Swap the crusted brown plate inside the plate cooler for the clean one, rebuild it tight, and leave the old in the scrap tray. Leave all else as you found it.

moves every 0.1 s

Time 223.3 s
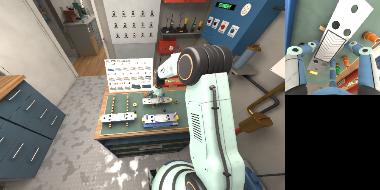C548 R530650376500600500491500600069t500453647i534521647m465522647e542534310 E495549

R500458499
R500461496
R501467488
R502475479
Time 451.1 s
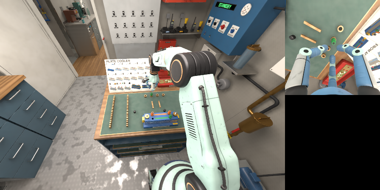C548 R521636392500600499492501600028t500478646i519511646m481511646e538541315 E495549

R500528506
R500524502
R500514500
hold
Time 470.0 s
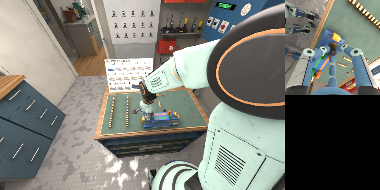C548 R509635329500600499491501600022t500483646i517510646m482510647e538512276 E495549

Rt500490500i507504500m492505499
Rm496502500
hold
hold
Rm501500500
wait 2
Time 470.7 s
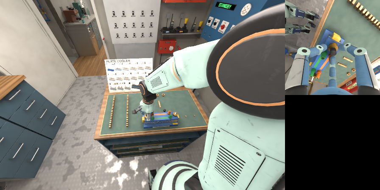C548 R509635329500600499491501600036t500474646i523513646m477513646e538512276 E495549

R500492500
R502484502500501500500
R512483508500509500500
R523487516500518500500
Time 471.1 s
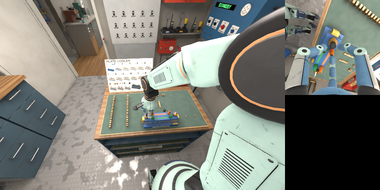C548 R512629332499600499500501600036t500474646i523513646m477513646e541511274 E495549

R533493524500525500500
R541497529500531499500
R544500530500533499500
R543501529500533499500
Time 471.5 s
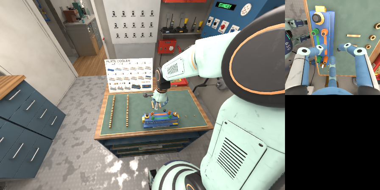C548 R529628344499600499544501590036t500474646i523513646m477513646e545512278 E495549

R542502529501532499500
R539506527501530499500
R530514520500523499500
R520523514500516499500
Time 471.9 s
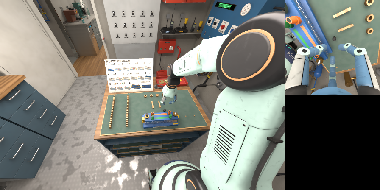C548 R544632354499600499576501566036t500474646i523513646m477513646e549515286 E495549

R510532508501509499500
R503538502
R501536499
R500528500
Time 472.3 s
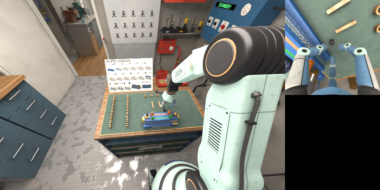C548 R546647355500600499579500562036t500474646i523513646m477513646e549521296 E495549

R500516500
hold
hold
hold
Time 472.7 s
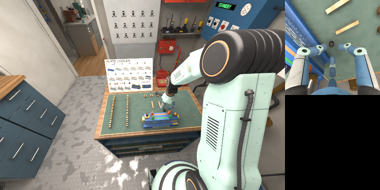C548 R546650355500600500579500562036t500474646i523513646m477513646e549523298 E495549

hold
R499508498
R499517496
R499521497
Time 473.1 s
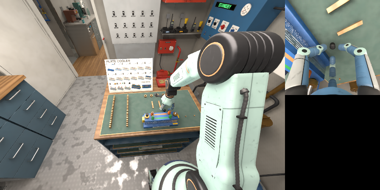C548 R546655354500600500579500562036t500474646i523513646m477513646e549524300 E495549

R500520499
R500516500
R500511500
R500506500
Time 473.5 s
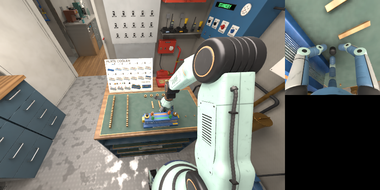C548 R546661354500600500579500562036t500474646i523513646m477513646e549528304 E495549

hold
hold
Rt500504500i497498500m504498500
hold
Rt500504500i497498500m504498500
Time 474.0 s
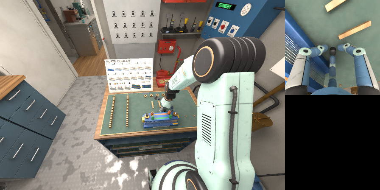C548 R546661354500600500579500562030t500478646i520512646m480512646e549528305 E495549

Rt500504500i497498500m504498500
Rt500504500i497498500m504498500
Rt500504500i497498500m504498500
Rt500504500i496498500m504497500
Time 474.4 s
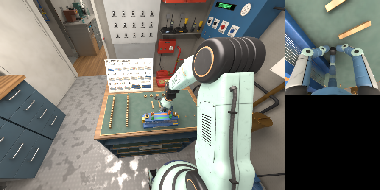C548 R546661354500600500579500562021t500482646i517510646m484510646e549528305 E495549

Rt500504500m504497500
Rt500504500i496498500m504497500
Rt500500501i499499500m500499500
Rt500504498i494497497m506497497
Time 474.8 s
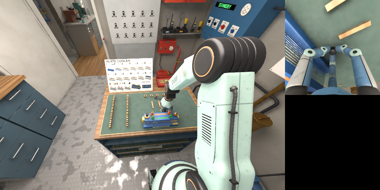C548 R546661354500600500579500562016t500485647i515509647m486508647e549528305 E495549

Rt500509495i488493493m512493493
Rt500512493i484491491m516491490
hold
hold
